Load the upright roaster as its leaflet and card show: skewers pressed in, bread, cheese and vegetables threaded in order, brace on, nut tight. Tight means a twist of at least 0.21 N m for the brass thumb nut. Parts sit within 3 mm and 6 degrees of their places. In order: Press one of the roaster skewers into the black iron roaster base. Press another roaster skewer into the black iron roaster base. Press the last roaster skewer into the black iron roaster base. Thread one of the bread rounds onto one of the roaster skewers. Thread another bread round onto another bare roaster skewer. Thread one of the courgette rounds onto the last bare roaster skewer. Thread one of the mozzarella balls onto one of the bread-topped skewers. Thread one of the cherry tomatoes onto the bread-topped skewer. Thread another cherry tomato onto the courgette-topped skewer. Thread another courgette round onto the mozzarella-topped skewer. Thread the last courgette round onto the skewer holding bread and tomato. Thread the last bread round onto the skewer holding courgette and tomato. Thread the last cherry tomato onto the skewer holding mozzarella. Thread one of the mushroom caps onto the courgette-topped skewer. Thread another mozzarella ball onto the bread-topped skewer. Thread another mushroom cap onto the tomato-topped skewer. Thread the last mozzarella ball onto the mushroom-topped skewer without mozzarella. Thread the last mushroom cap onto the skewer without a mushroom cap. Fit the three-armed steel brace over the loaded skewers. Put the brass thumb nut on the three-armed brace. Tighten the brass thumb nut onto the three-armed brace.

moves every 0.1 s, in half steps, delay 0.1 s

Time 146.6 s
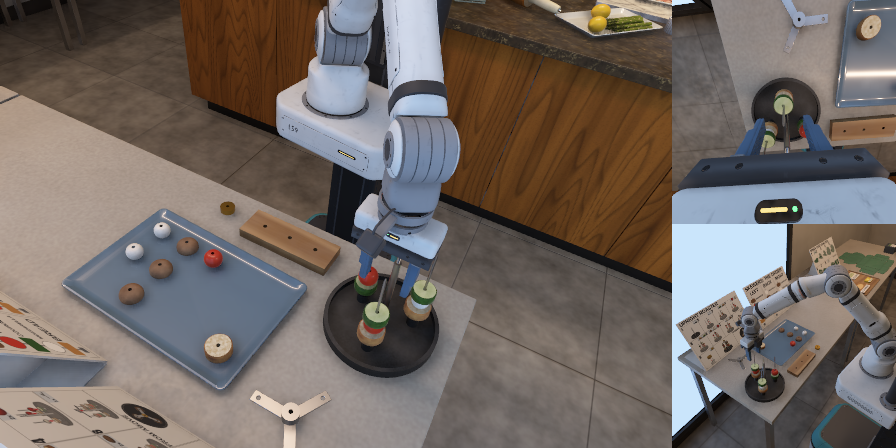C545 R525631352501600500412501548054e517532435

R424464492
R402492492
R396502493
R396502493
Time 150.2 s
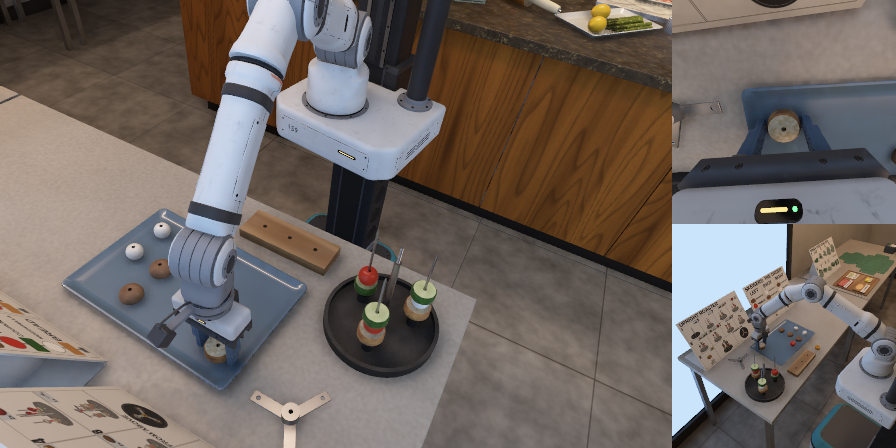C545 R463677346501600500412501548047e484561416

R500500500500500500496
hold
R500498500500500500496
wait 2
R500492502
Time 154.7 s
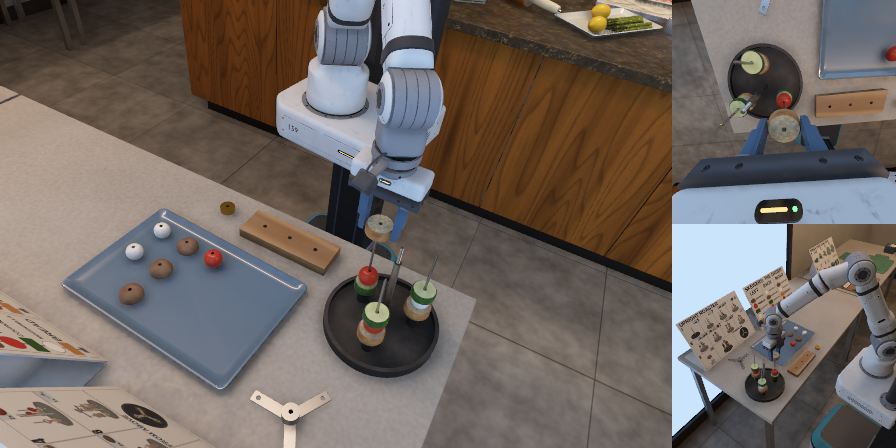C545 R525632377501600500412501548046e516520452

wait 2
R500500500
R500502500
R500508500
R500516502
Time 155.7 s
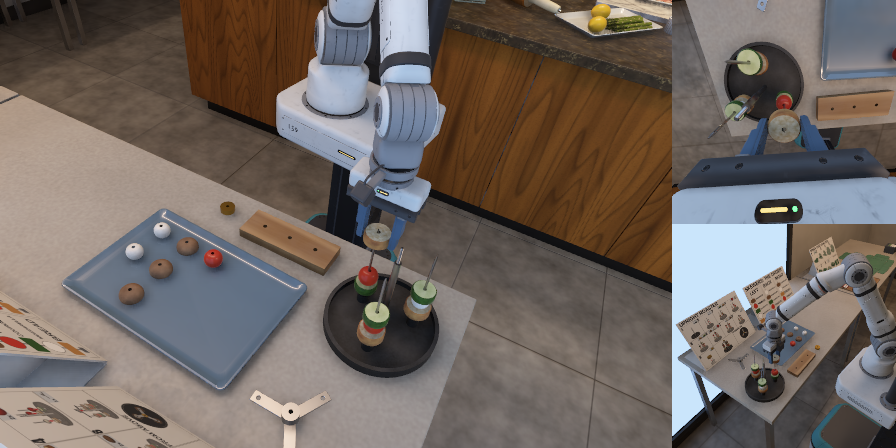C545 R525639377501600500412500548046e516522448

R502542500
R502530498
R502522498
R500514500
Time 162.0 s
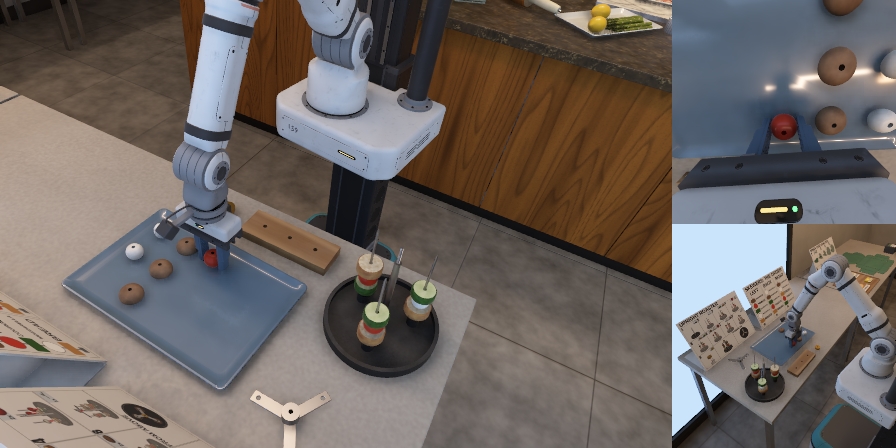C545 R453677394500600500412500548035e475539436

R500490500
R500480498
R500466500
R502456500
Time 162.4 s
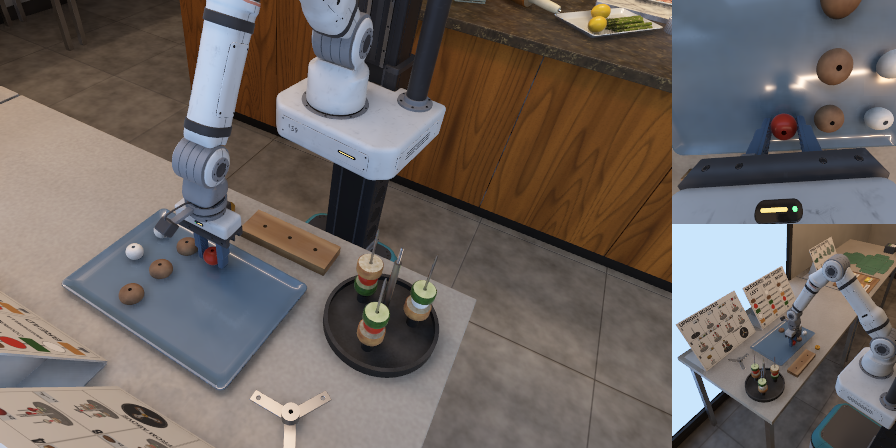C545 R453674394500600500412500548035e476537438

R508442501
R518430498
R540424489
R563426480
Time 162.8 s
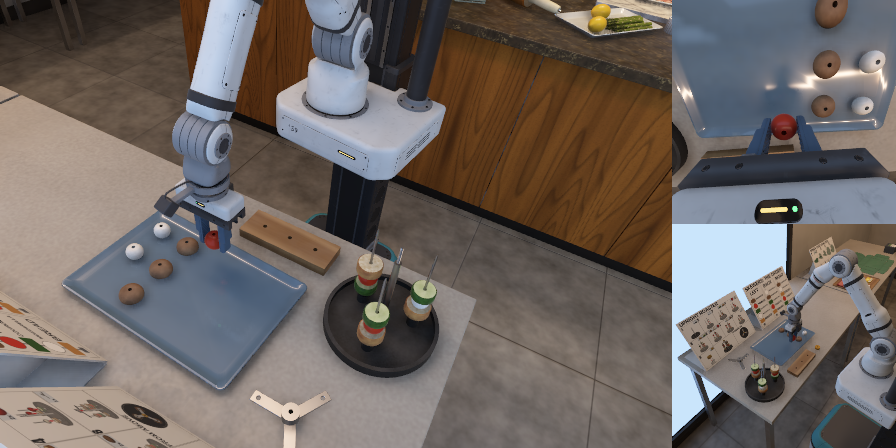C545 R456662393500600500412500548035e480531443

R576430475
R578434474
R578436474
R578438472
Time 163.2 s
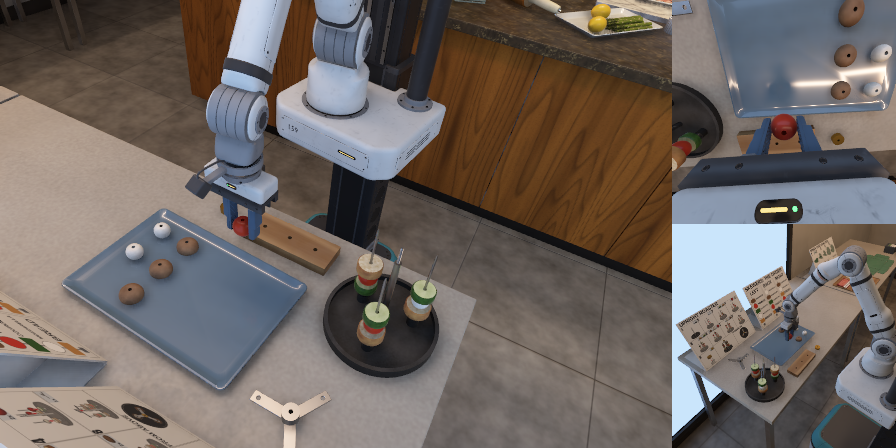C545 R471648389500600500412500548035e491523449

R578438470
R578438472
R580440474
R579442478
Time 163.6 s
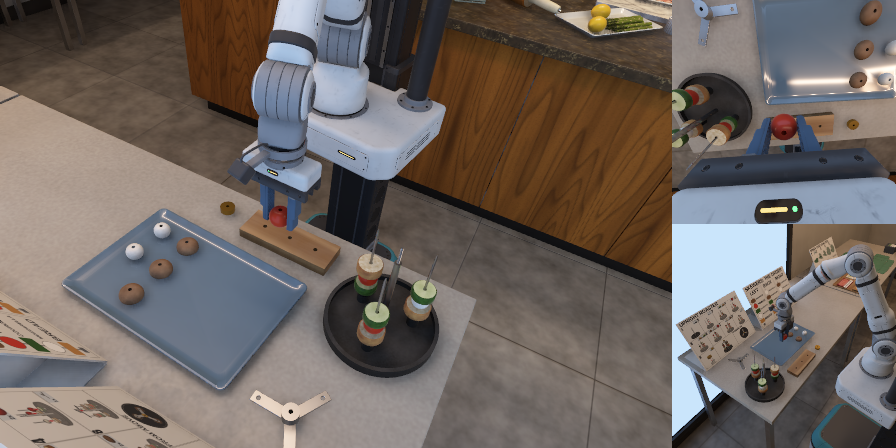C545 R487635383500600500412500548035e500519454

R584448476
R590456477
R594470472
R597482470
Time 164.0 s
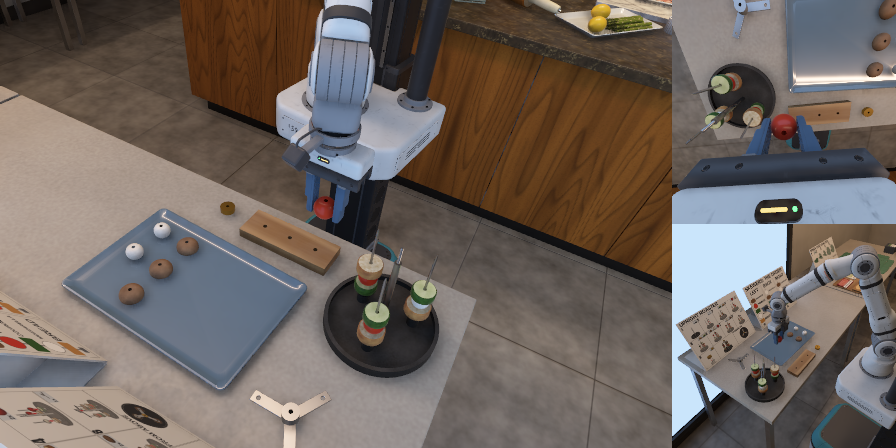C545 R505625378500600500412500548035e507517457

R599496468
R601502468
R599504470
R594502472
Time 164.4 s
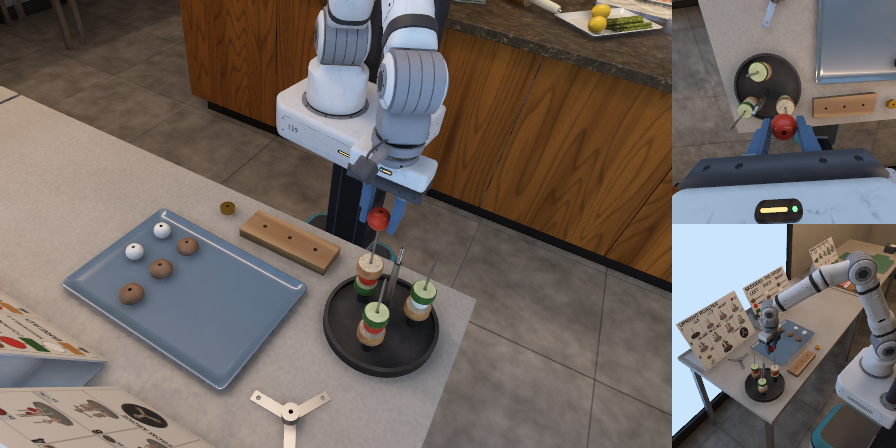C545 R528624371500600500412500548035e517520452

R586504473
R576504475
R559510481
R540516489
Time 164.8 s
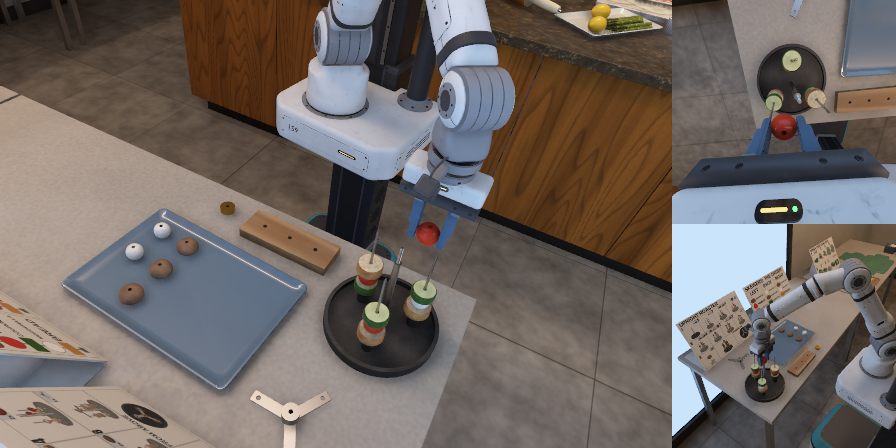C545 R544625367500600500412500548035e524524447

R521520495
R506516497
R500510500
hold
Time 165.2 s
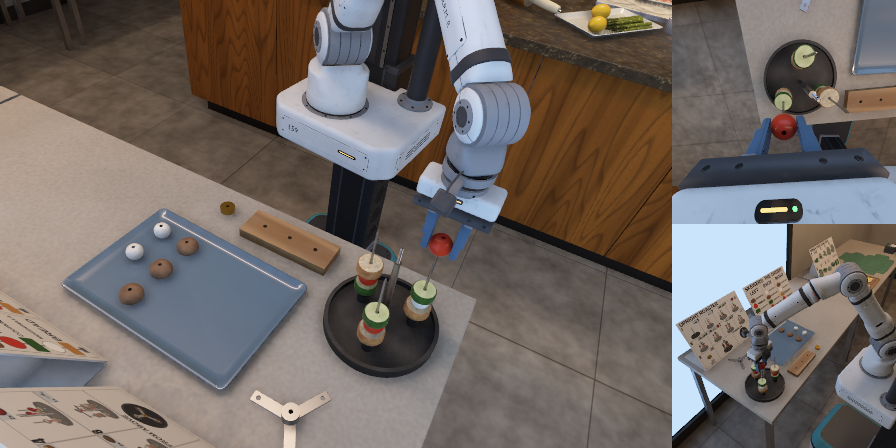C545 R547629366500600500412500548035e525526445

hold
R500498500
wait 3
R502500500
R504500501
hold
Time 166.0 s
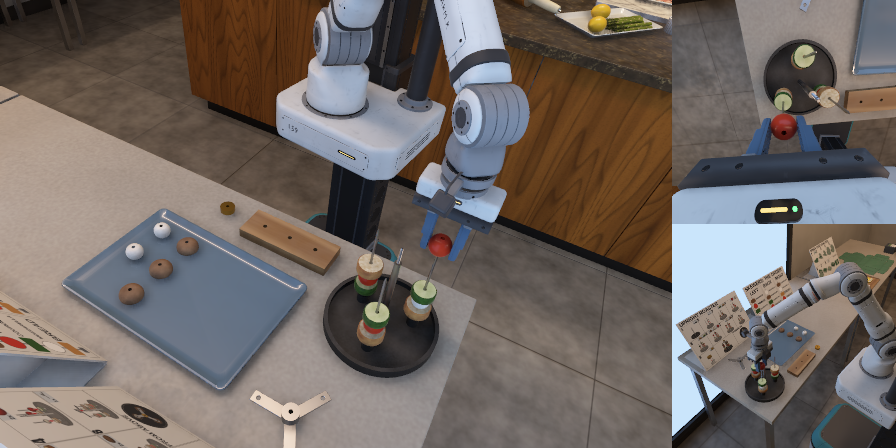C545 R547629366500600500412500548035e525526445

R502500500
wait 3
R500500500
hold
hold
R500502500
R500504500
R500508500
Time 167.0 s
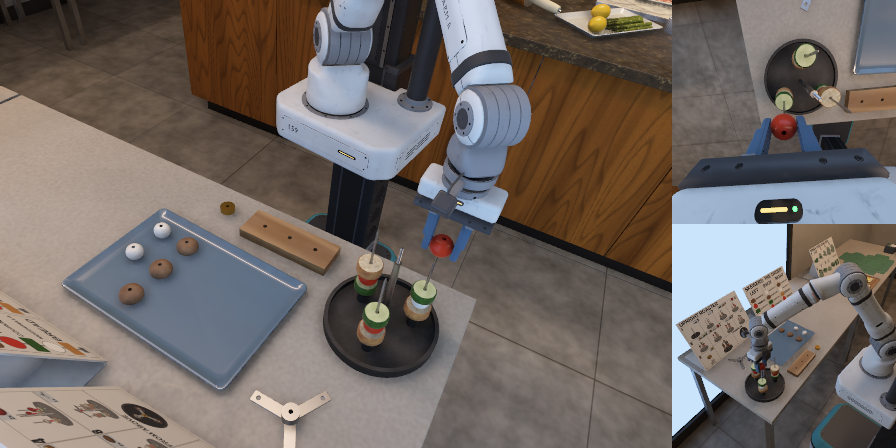C545 R547629366500600500412500548035e526526444

R500510500
R500512500
R502512500
R502510500
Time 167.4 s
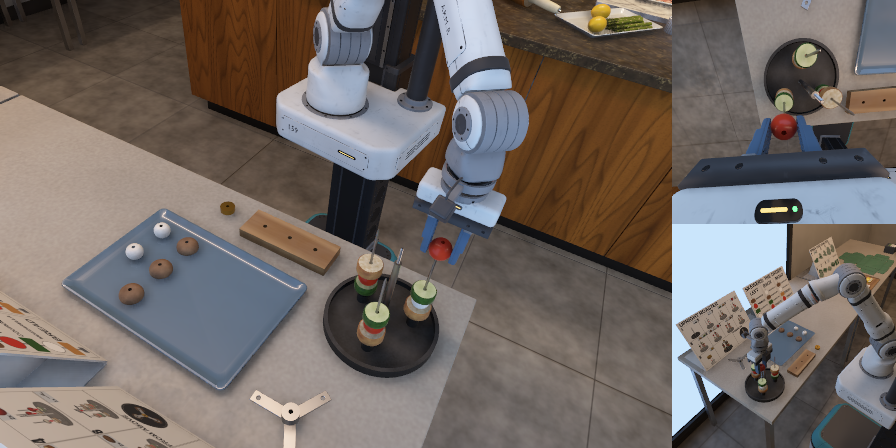C545 R547631366500600500412500548035e526527443

R502508502
hold
R500502500
hold
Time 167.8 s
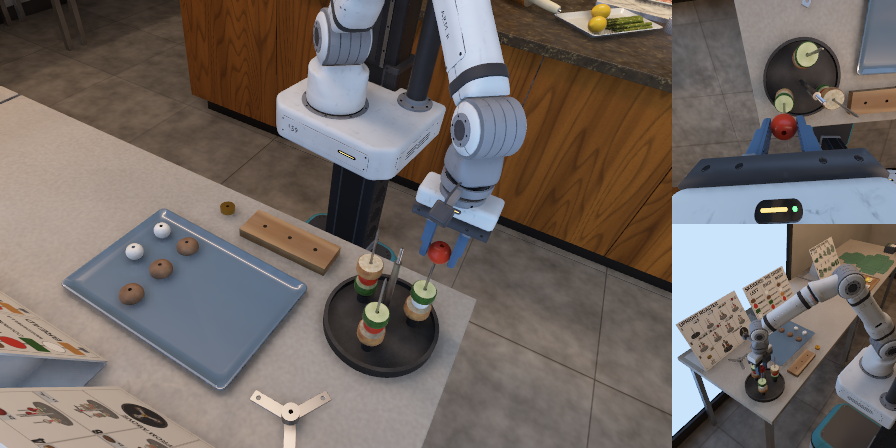C545 R547633366500600500412500548035e526527443

hold
R500504500
R502510500
R500522500
R500532500
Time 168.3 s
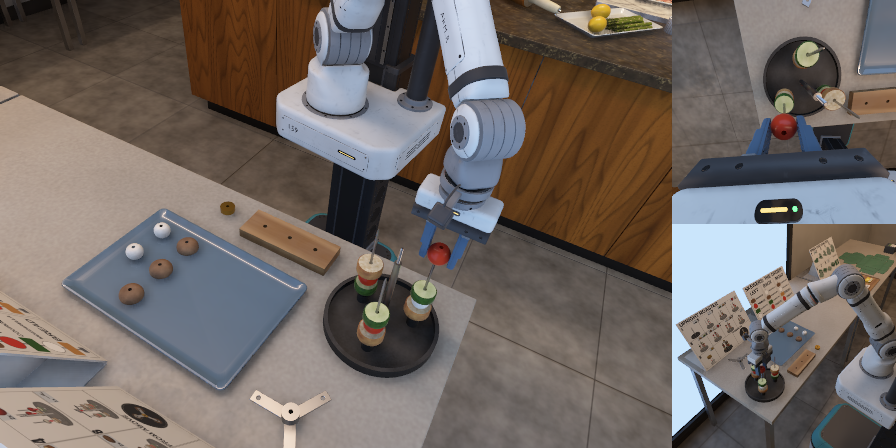C545 R547634366500600500412500548035e526527443

R500544500
R500548500
R500544500
R500536500
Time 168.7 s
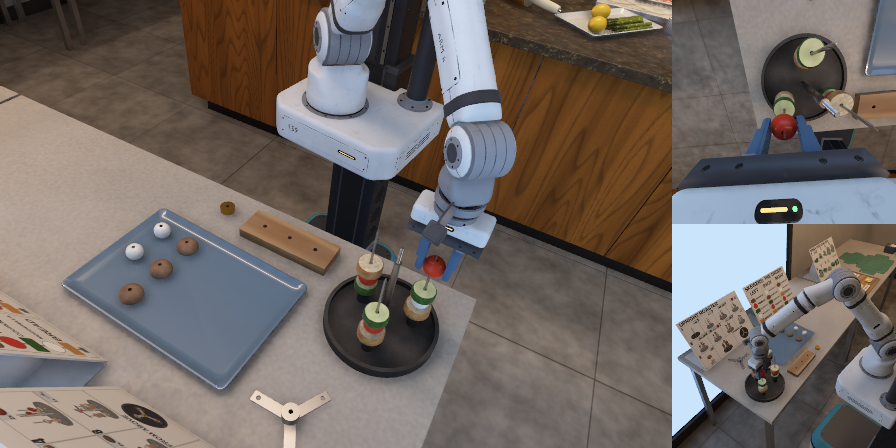C545 R547643366500600500412500548035e528531438

R500524500
R498516500
hold
R500502502
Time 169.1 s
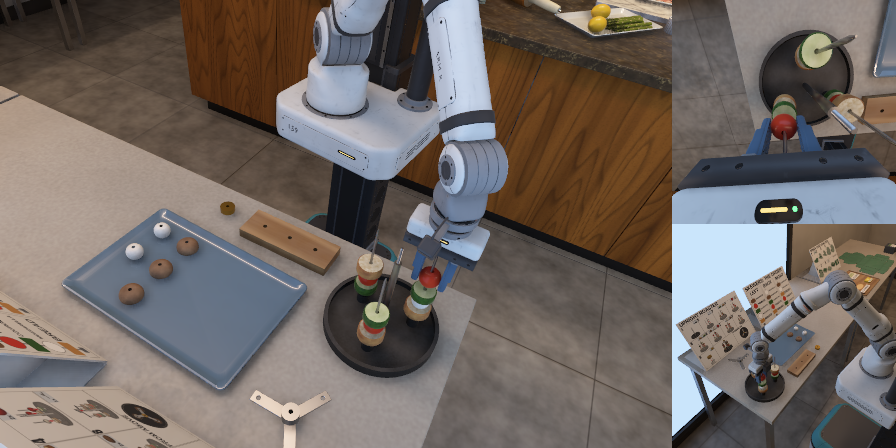C545 R547648366500600500412500548035e528533436

hold
hold
R500500500500500500514
R500500500500500500513
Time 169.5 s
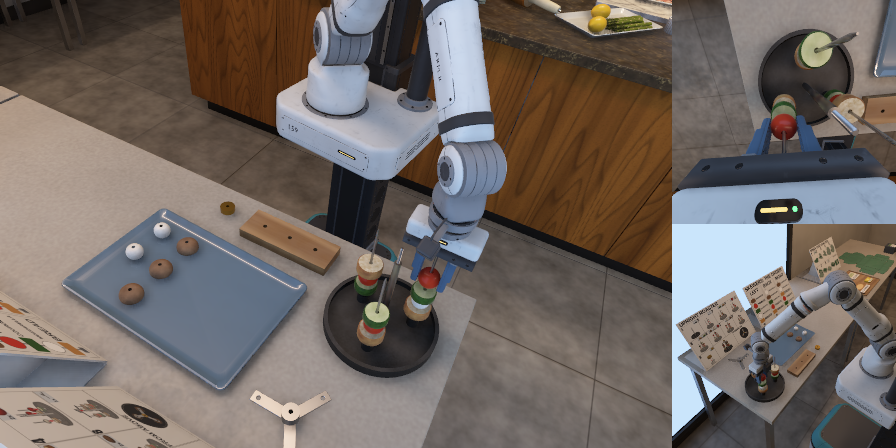C545 R547648366500600500412500548035e528533437

hold
hold
hold
hold
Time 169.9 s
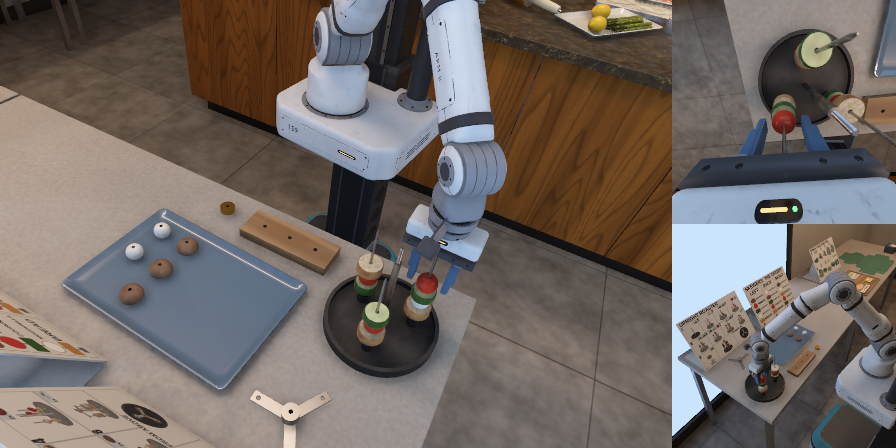C545 R547648366500600500412500548048e528533437

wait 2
R500490500
R500480500
R500468500
R500458500
R502440500
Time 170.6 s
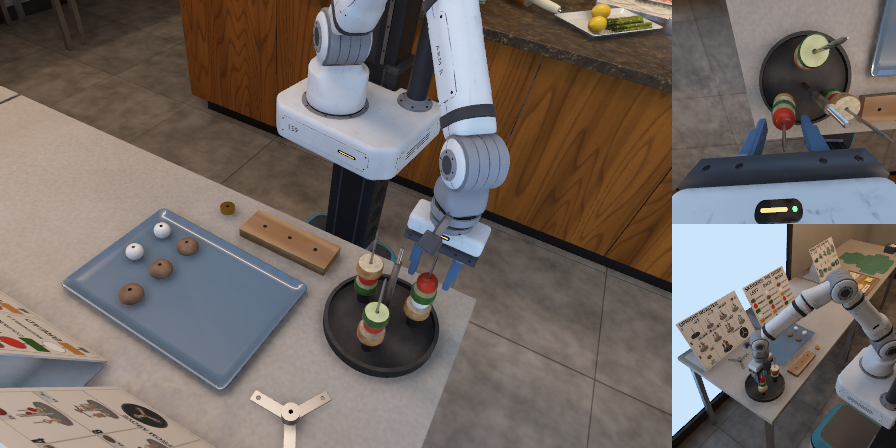C545 R547644366500600500412500548048e527530439

R500426502
R488418502
R467424504502500500506
R437450504
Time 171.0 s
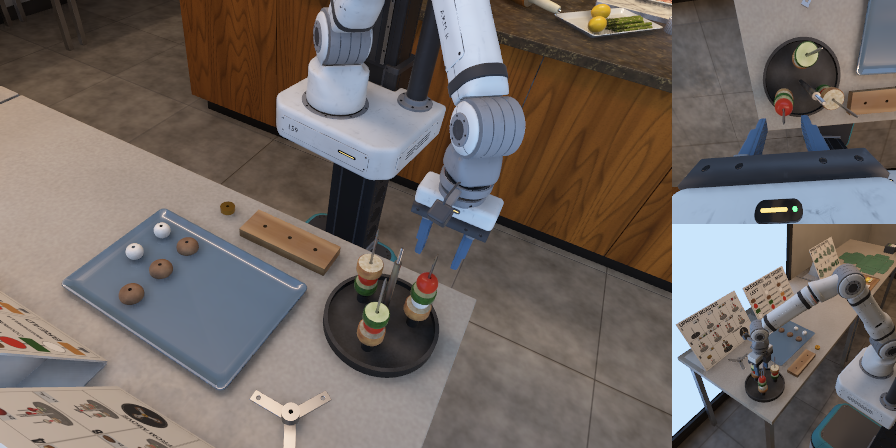C545 R546628366500600500412500548048e524525446

R411480505
R397498505
R397500505
R396500507
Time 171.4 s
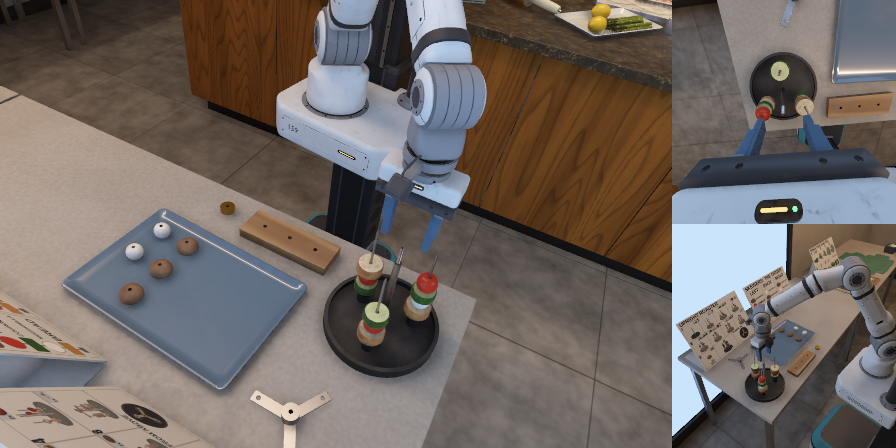C545 R530624367501600501412500548054e518522448

R394498507
R392502506
R393506504
R396516507
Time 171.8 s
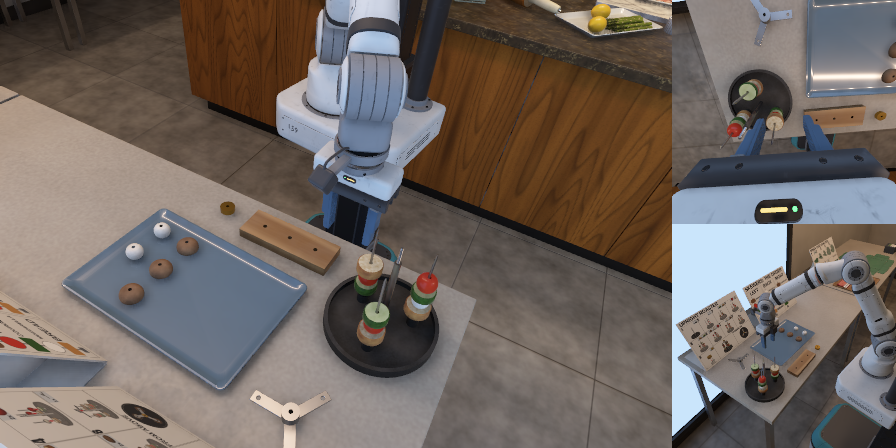C545 R506624368501600501412500548054e507521449

R398522509
R406530508
R411536505
R413544505
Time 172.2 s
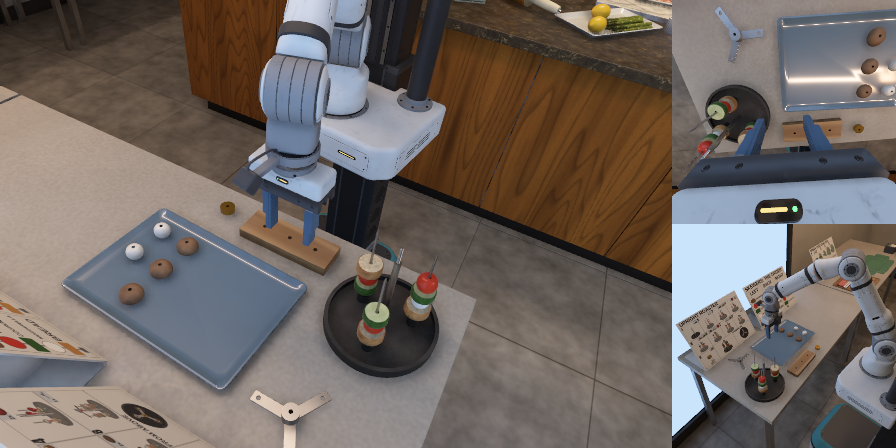C545 R488628369501600501412500547054e501523448

R409546505
R408550507
R408552507
R410552509
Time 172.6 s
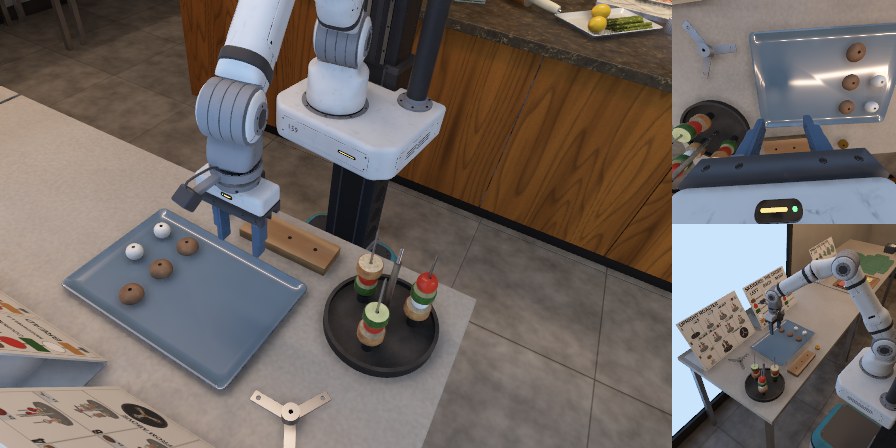C545 R467639370501600501412500548054e489529442

R410550507
R410548507
R409548505
R407546504
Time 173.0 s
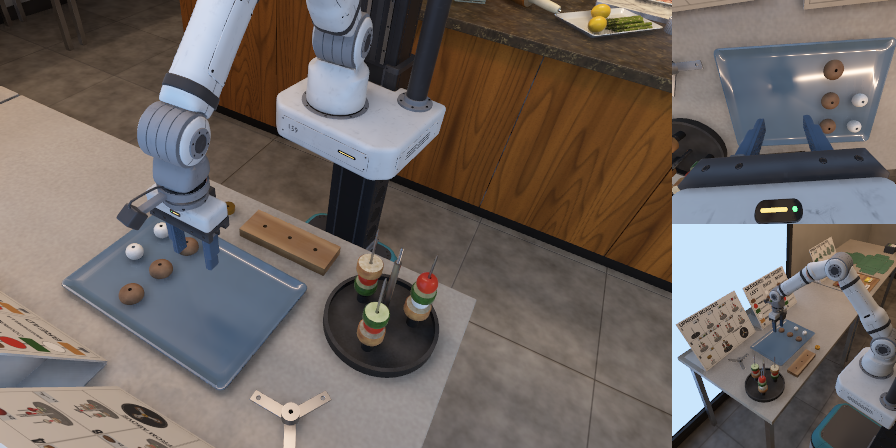C545 R450649371501600501412500547054e481534438

R407548504
R410550507
R416554508
R437560504
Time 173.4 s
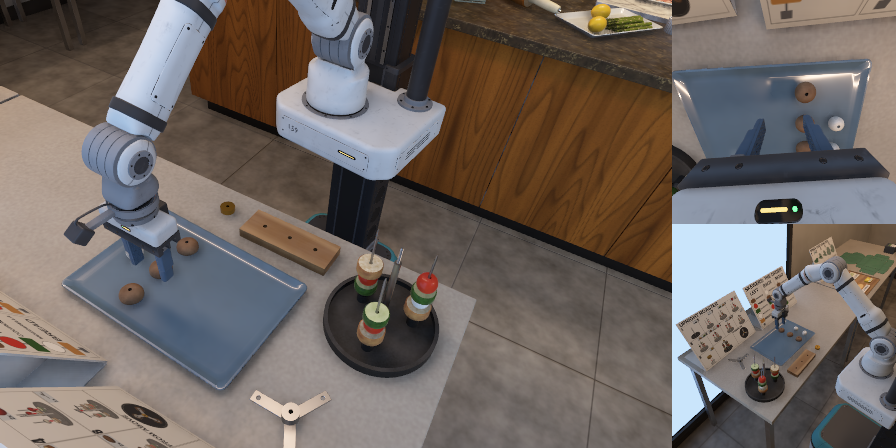C545 R429660372501600501412500547054e467547434

R460566501
R480562499
R490550501
R496536501
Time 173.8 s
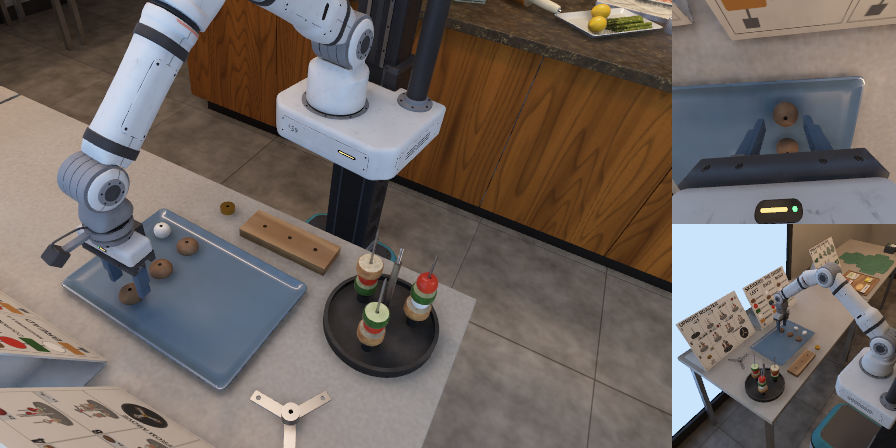C545 R421673372501600501412500547054e461556430

R500524500
hold
R500502500
hold
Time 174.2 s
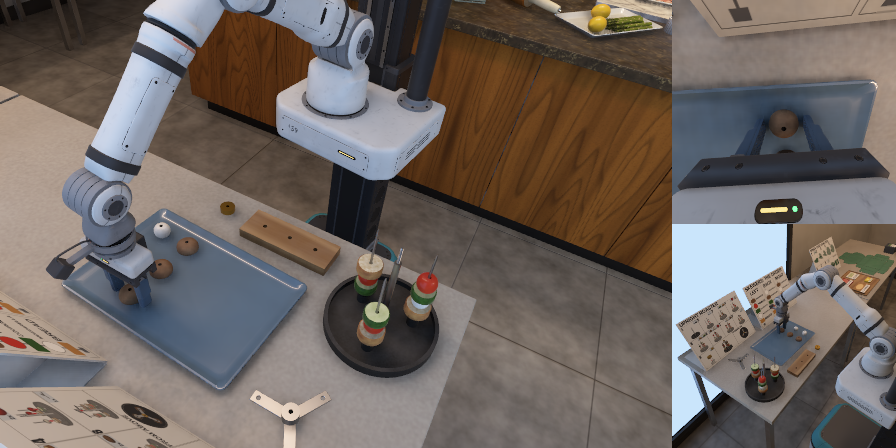C545 R421677372500600501412500548054e461557429

hold
hold
R502500500500500500496
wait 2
R500498500500500500496
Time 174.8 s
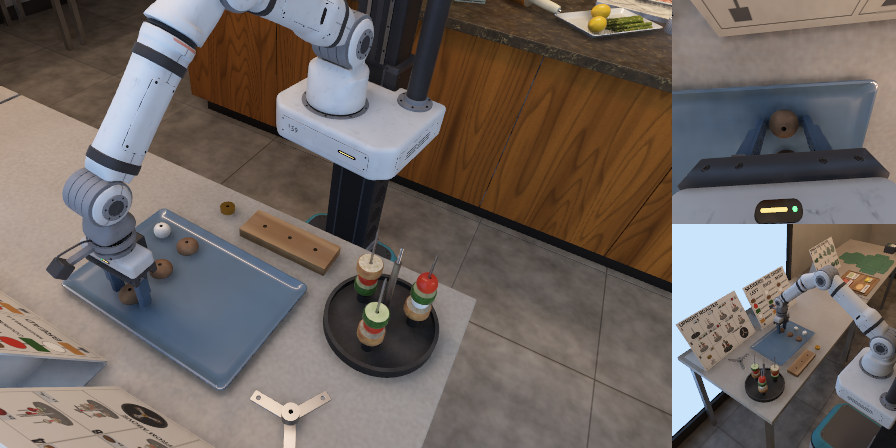C545 R421678372500600501412500548050e461558429

hold
R500500500498500500496
hold
R500500502500500500496
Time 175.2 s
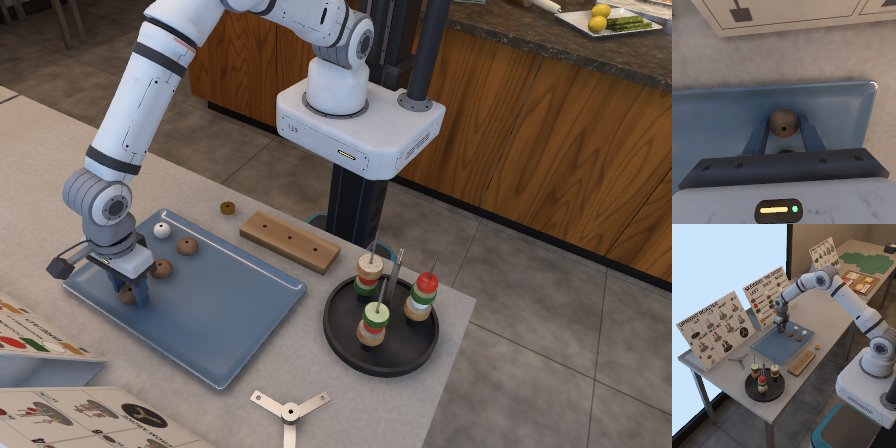C545 R421677372500600500412500547043e460557430

hold
hold
R500500500
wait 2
R500492498
R498484498
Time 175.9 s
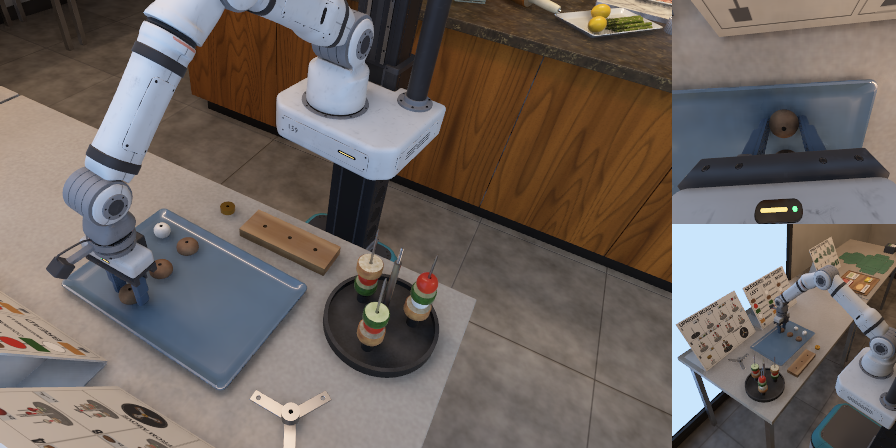C545 R421677372500600500412500547042e461557430

R498468500
R500456500
R506442497
R517434492
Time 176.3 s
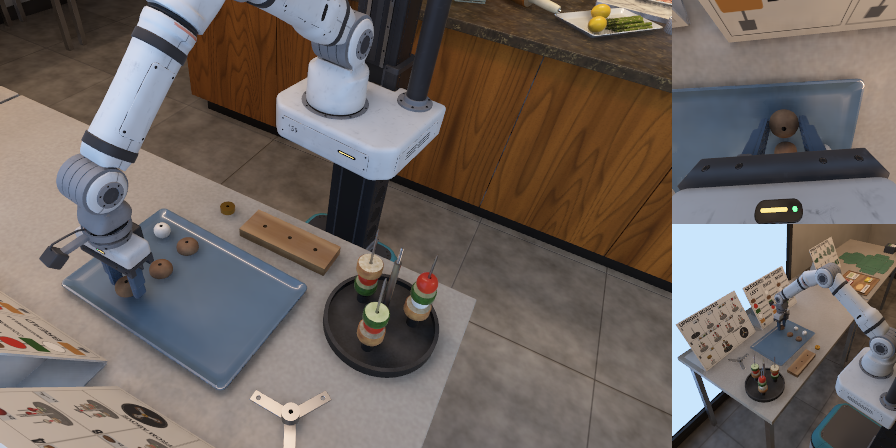C545 R421669371500600500412500548042e462552432

R540430489
R564432490
R580440486
R585450485
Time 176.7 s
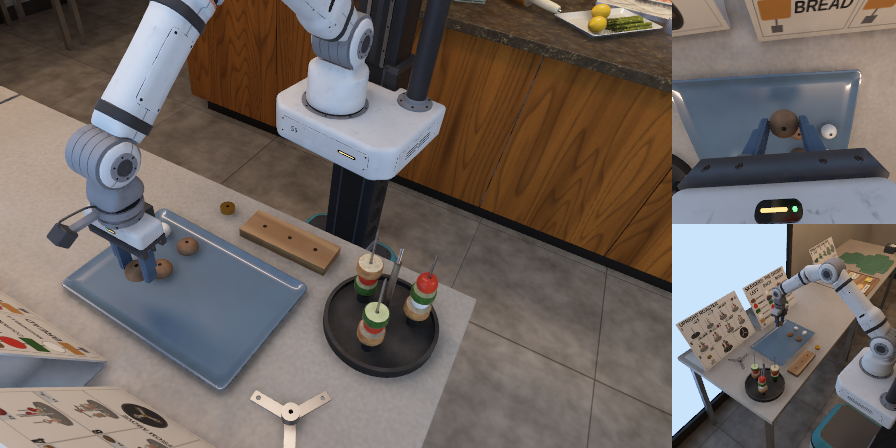C545 R433655369500600500412500548042e471543435

R587454485
R586452487
R586450489
R586452487
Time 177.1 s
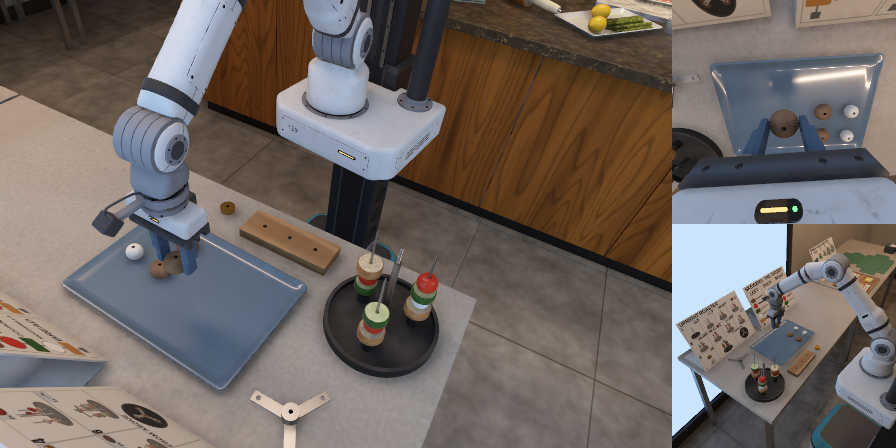C545 R450645366500600500412500547042e482535437

R587452485
R585452483
R585450483
R585448485
